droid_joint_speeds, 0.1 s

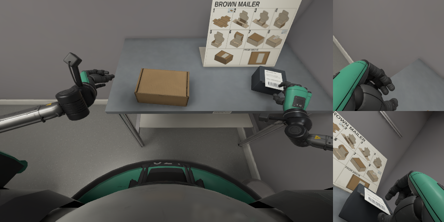R joints 58 93 -108 116 -55 -66 142, 430 -476 97, 74 -27 -62, 58 -21 79, 15, tips 15 26 125, 15 68 126, 6 43 74, -10 40 66, -21 39 60. L joints 33 77 -61 139 -5 -69 165, 459 231 155, 73 -46 -51, -49 -87 8, 14, tips 15 -32 124, 21 -61 125, 4 -61 125, -12 -61 122, -28 -64 109. Torso joints 325. Base. Head 0 57. Camera 90 0 514, 50 0 -87, 0 -100 0

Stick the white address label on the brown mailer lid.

[-0.04, -0.08, -0.02, -0.05, -0.01, -0.07, 0.02, 0.85, 0.000, 0.000, 0.000, 0.000, 0.000, 0.000, 0.000, 0.000, 0.000, 0.000, 0.000, 0.000, 0.000, 0.000, 0.000, -0.01, 0.01, 0.00, 0.02, -0.01, 0.00, 0.01, 0.86, 0.000, 0.000, 0.000, 0.000, 0.000, 0.000, 0.000, 0.000, 0.000, 0.000, 0.000, 0.000, 0.000, 0.000, 0.000, 0.000, 0.000, 0.000, 0.00, 0.00, 0.00]
